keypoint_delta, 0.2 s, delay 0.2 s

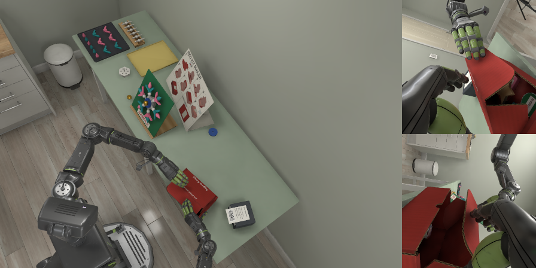R 114 1458 348, 23 46 86, -91 -21 35, 96, tips 15 -12 123, 20 106 124, 4 106 126, -13 107 122, -28 101 104. L 20 1423 500, 56 82 6, -48 26 84, 96, tips 15 12 123, 21 -106 124, 4 -107 126, -13 -107 122, -28 -103 103. Base. Camera 2444, 9 88 47, 100 -10 0

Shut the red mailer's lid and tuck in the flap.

R497504499509492499509497503t499500501i502500500m500499500r500499500l500503498 L568492519451509505480527520t500500500i500500500m500500500r500500500l500498499 B500500500
